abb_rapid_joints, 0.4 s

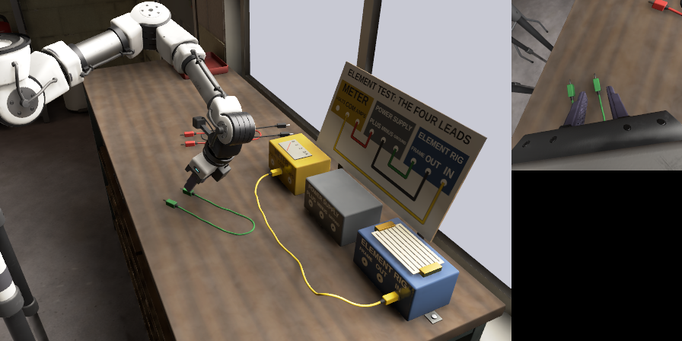R joints -21 102 110 113 -107 -100 -21, 572 -117 49, -23 53 -82, 92 40 0, 36. Torso joints 646. Base. Camera 221 -979 671, 43 72 -54, 85 -52 0
MoveAbsJ [-21.3,102.0,109.9,113.4,-106.6,-99.8,-21.3], vmax, fine, tool0;
g_MoveTo 36.0;
Set_torso [645.6];
Set_base [0.0,0.0,0.0];

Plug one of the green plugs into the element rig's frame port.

MoveAbsJ [-23.6,100.2,112.3,115.1,-103.9,-97.9,-22.6], vmax, fine, tool0;
Set_base [0.1,0.0,0.0];
